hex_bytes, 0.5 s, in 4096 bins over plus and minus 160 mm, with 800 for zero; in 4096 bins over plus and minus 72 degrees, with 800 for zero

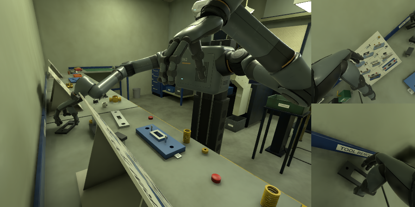R -444 343 711, 0 100 0, -100 0 -1, 68, tips 17 4 124, 27 89 125, 6 89 125, -13 40 66. L 71 50 375, 1 100 -1, 88 0 47, 96, tips 17 13 122, 29 -106 123, 6 -107 125, -18 -107 121. Base. Camera 1232, 1 31 95, 100 -2 0

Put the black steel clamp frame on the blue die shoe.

80580189A80080080058880081E8007F87DA8008007D17F9800800800800800800800800800000800800800800800800800800800800800800800800800
